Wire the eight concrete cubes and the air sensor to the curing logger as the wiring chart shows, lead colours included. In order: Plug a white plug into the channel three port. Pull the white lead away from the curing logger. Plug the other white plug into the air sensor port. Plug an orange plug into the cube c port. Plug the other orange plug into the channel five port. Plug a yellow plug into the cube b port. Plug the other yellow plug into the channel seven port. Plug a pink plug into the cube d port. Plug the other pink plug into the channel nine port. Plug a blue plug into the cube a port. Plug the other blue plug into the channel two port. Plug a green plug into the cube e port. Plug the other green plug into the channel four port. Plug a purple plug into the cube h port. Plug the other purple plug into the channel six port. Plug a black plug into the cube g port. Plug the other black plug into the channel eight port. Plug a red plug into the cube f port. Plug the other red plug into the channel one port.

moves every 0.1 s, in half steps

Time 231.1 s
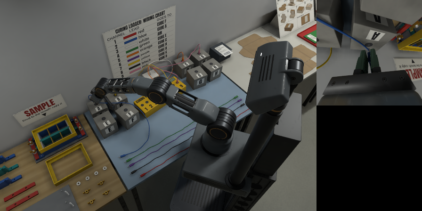C552 R401776483457587524452500412011e496706438

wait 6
R500500500502504501500
R500500500502510501500
R499500497499516502500
R499500497499524502500
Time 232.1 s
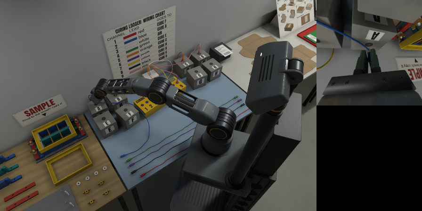C552 R401776483458586527446500416011e495706437

R499502497500528500500
R497502497500530500500
R497502497500530500500
R498502499502530501500
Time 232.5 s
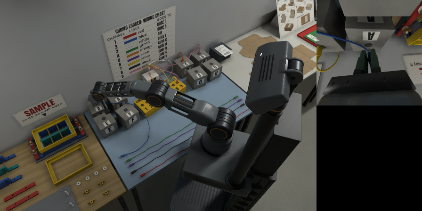C552 R400776482464586535430500429011e494709435

R498500499502530501500
R499502497500526500500
R497502497500520500500
R498502499500512500500
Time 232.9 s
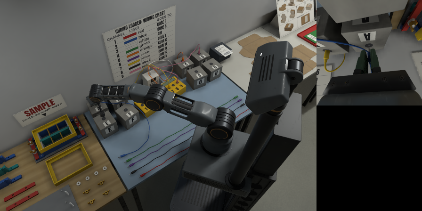C552 R400776482471586542418500443011e492714433

R499500502500506500500
hold
hold
hold
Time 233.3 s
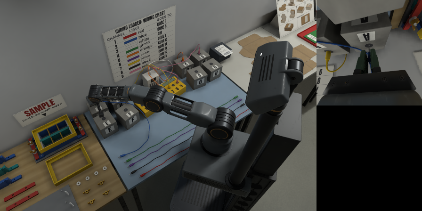C552 R400776482473586543416500446011e491715433

hold
hold
hold
hold
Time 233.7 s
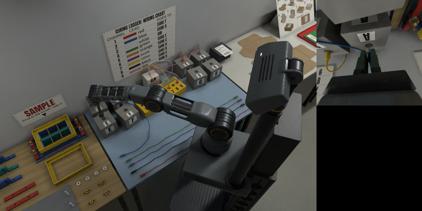C552 R400776482473586543416500446011e491715433

hold
hold
hold
hold
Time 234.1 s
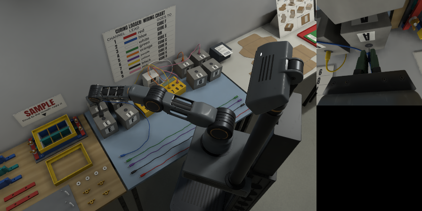C552 R400776482473586543416500446011e491715433

hold
hold
hold
R500502500
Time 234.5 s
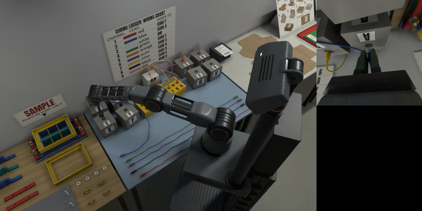C552 R400776482473586543416500446011e491715433

R500504500498500499500
R497506501
R499508502498502499500
R500510500
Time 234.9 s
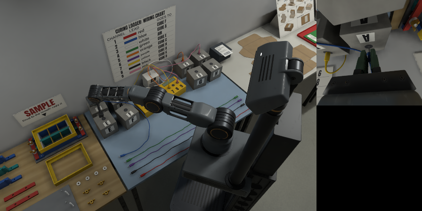C552 R399777482473587542416500446011e491717433

R500510500
R500510500
R500508500
R500508500
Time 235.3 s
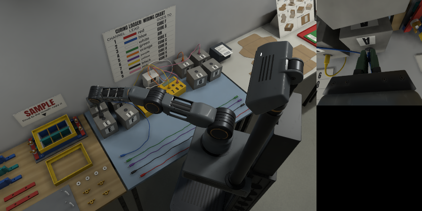C552 R399779482473587542416500446011e491718433

hold
hold
hold
hold
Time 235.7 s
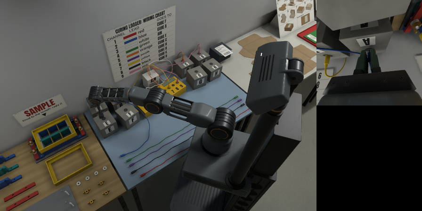C552 R399780482473587542416500446011e491719433

R500506500
R500508500
R500510500
R500512500
